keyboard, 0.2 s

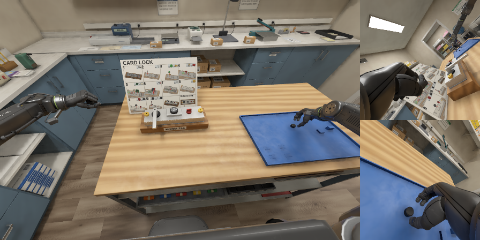R 629 504 436, 0 100 0, 34 0 94, 34, tips 13 16 105, 20 62 105, 5 62 105, -9 34 56, -18 33 50. L -365 380 435, 59 73 34, -67 68 -30, 0, tips 29 -54 85, 17 -35 54, 4 -34 54, -8 -32 49, -19 -32 46. Base. Head -5 48. Camera 551, 0 74 67, 100 0 0

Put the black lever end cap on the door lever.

R> a1 f8 w1
